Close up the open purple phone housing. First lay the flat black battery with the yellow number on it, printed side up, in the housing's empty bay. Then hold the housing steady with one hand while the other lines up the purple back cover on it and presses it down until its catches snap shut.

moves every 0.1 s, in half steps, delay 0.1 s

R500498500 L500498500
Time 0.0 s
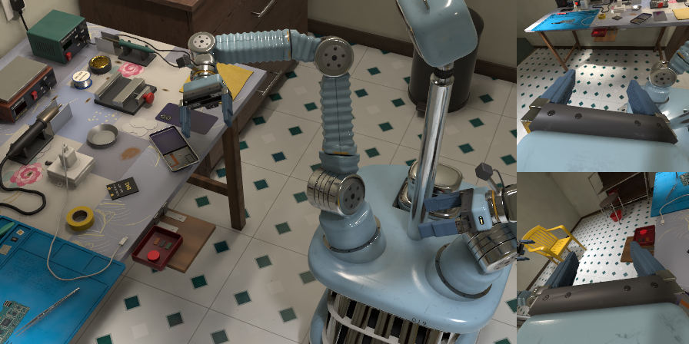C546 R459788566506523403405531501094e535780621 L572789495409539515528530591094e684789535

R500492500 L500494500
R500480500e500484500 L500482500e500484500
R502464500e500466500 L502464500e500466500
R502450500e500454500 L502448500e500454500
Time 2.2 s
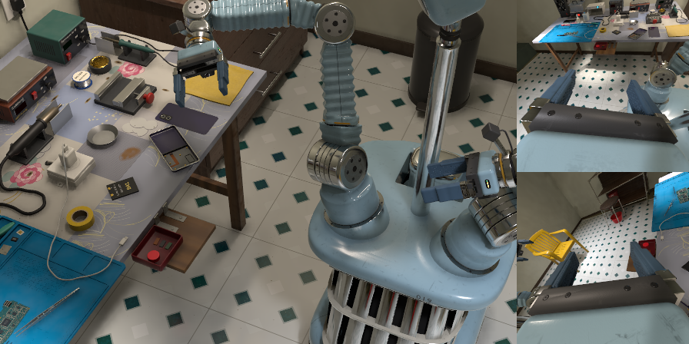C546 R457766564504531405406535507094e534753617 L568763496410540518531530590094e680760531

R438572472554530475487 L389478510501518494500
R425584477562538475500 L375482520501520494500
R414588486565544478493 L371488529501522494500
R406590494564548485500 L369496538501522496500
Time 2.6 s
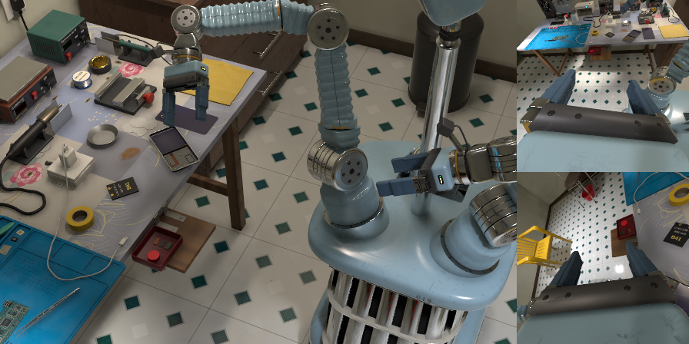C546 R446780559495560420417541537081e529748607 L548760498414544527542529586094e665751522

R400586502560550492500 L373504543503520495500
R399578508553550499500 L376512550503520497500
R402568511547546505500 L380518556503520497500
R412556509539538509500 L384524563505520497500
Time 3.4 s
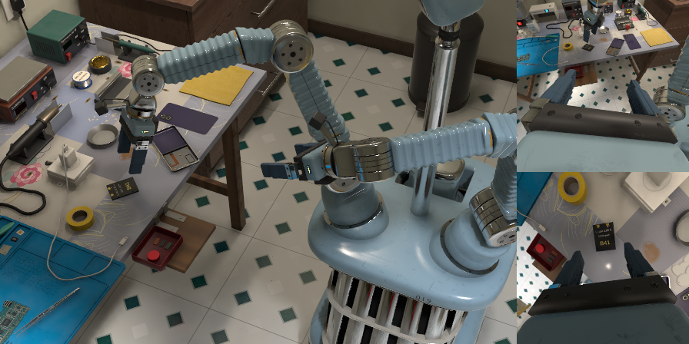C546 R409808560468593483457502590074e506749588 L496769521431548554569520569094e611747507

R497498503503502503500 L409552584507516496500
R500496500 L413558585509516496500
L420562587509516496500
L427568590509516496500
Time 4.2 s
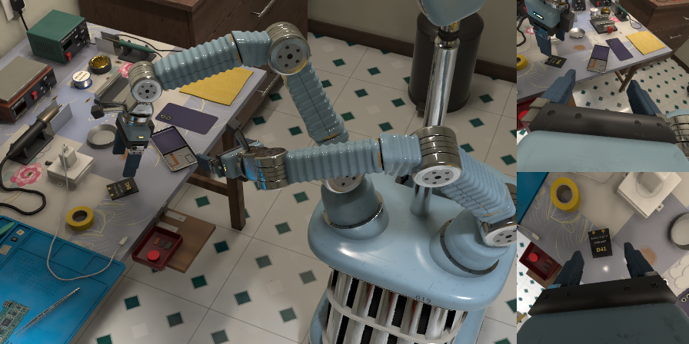C546 R408809560466593485459500591074e506749588 L463796556450545574584506554094e571765512

L465560570509508496500
L476550553507506496500
L488532534
L496512517502502500500
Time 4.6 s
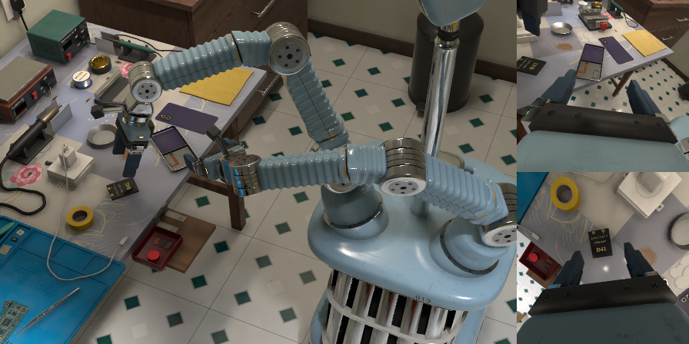C546 R408809560466593485459500591074e506749588 L456808568456543579587500549094e561774516

hold
L502496500
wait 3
R504494501
R504492501 L504494501
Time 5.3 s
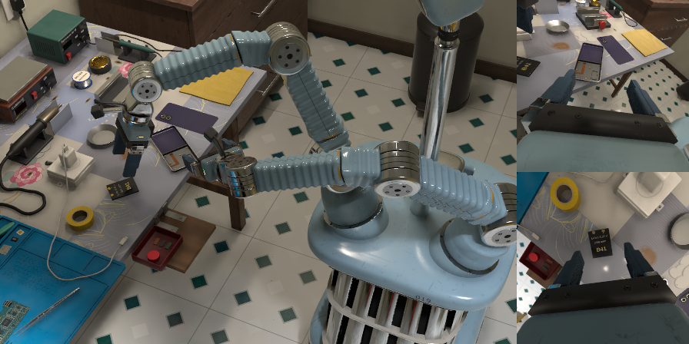C546 R408809560466593485459500591074e506749588 L456809570456542579587500549094e561775516

hold
hold
L502496501
hold
R502498500500500500503
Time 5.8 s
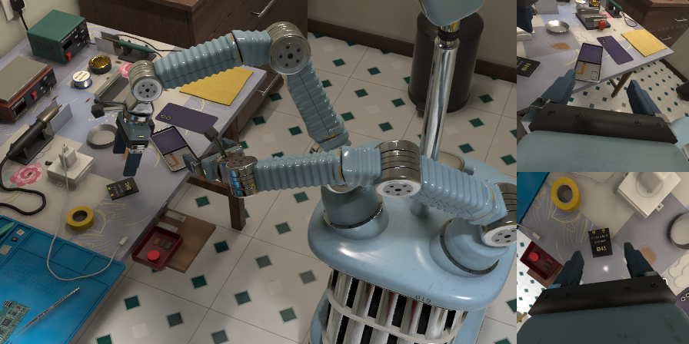C546 R408809560466593485459500591074e506748588 L456809570456542579587500549094e561774516

R494512493
R484532485500502500492
R477552481
R477560481498500500492
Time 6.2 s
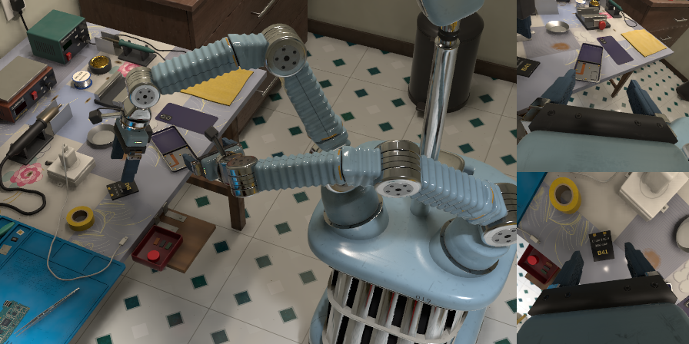C546 R405815558466593485460500592069e502750586 L456809570456542579587500549094e561774516

R483552488
R492538494
R500520498
hold
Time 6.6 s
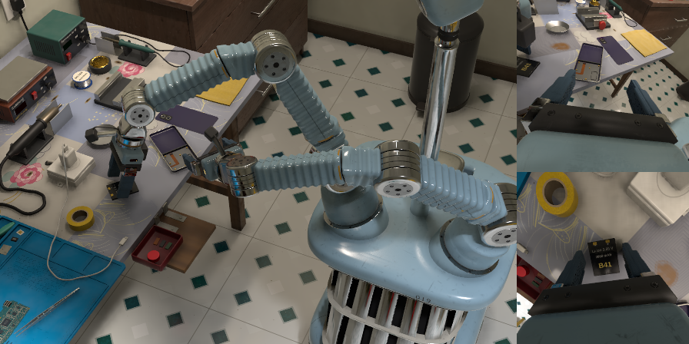C546 R402824556466593484459500591068e498751585 L456809570456542579587500549094e561774516

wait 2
R502498500
R502504500
R502508500
R502508501
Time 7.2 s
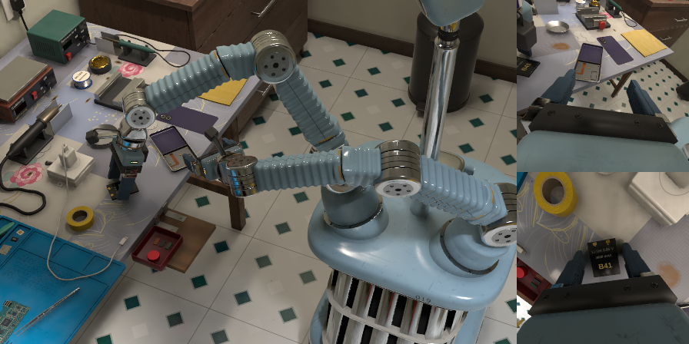C546 R402825556466593484459500591068e498751584 L456809570456542579587500549094e561774516

R502496501
hold
hold
hold
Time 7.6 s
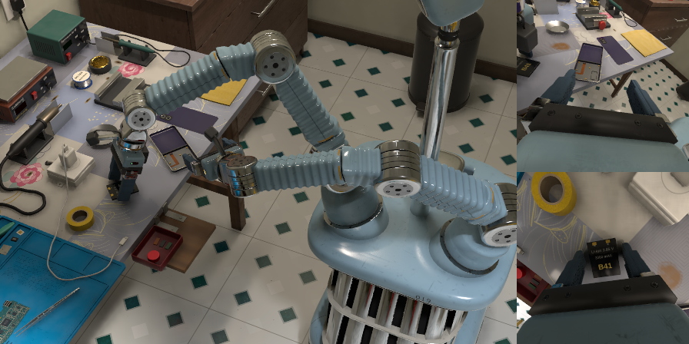C546 R402825556466593484459500591068e498751584 L456809570456542579587500549094e561774516

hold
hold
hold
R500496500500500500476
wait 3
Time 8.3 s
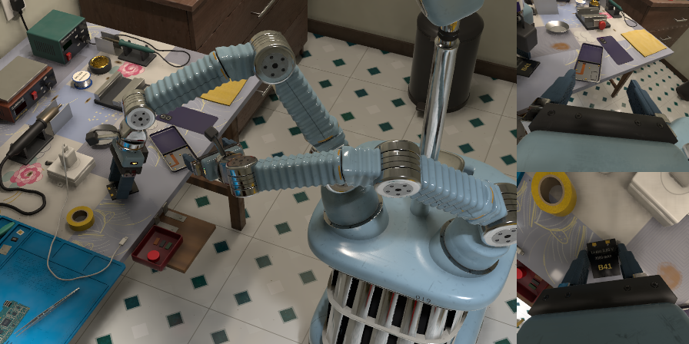C546 R402825556466593484459500591051e498751584 L456809570456542579587500549094e561774516

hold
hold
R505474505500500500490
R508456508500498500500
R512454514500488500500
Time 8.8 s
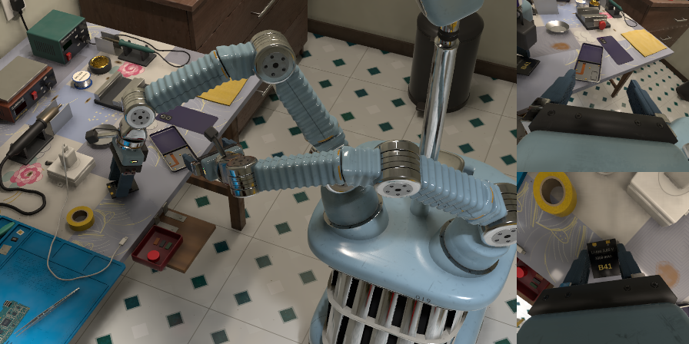C546 R403822557466593484459500591051e499751585 L456809570456542579587500549094e561774516

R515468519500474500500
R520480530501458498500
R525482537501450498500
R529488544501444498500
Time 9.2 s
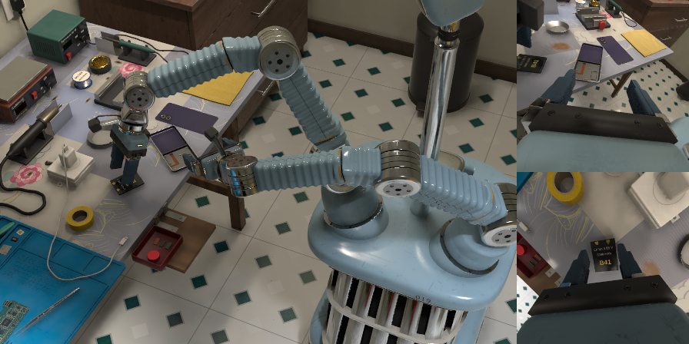C546 R406817562472593477437500578052e502750587 L456809570456542579587500549094e561774516

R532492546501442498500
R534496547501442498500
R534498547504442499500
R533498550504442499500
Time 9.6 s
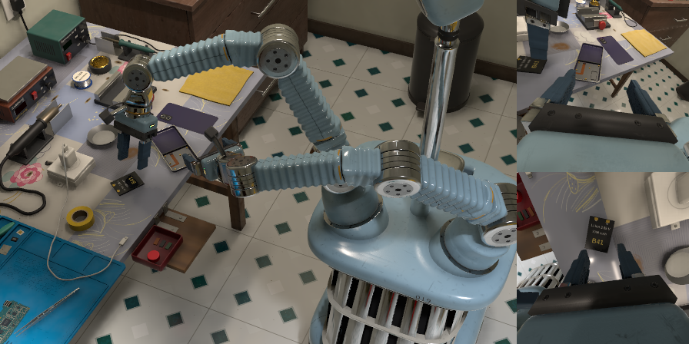C546 R413817571484594469412500547052e502750588 L456809570456542579587500549094e561774516

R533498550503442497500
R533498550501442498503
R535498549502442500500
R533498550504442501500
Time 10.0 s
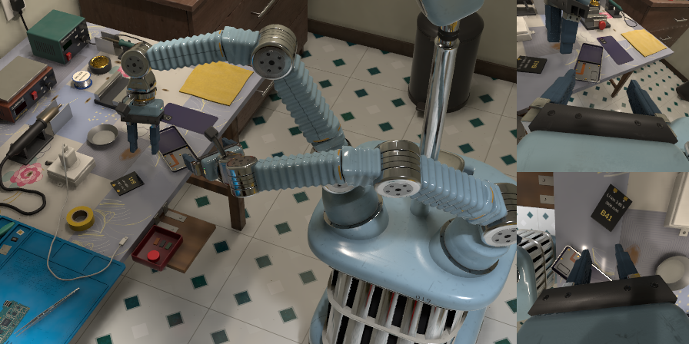C546 R419817581498594467400500508044e499751589 L456809570456542579587500549094e561774516

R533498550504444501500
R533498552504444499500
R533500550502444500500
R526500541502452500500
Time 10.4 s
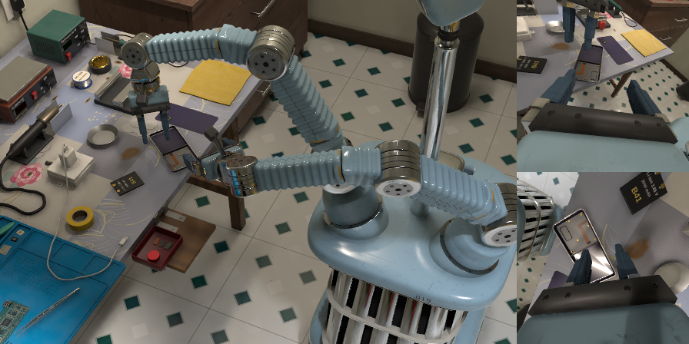C546 R425817592510595471405500468044e497753589 L456809570456542579587500549094e561774516

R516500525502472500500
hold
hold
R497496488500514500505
